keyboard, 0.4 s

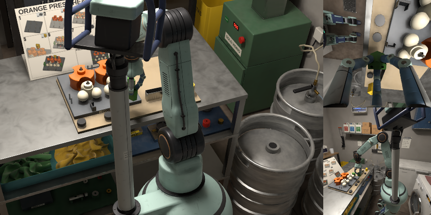R -57 1313 1486, 0 100 0, -4 0 100, 23, tips 0 -18 146, 16 8 146, -19 10 146. Base. Camera 1444, 3 69 73, 100 -4 0

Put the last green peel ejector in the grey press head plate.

> a47 r41 w7 q33 x15 thumb 0 3 -1 index -3 -1 -2 middle 4 -2 -2
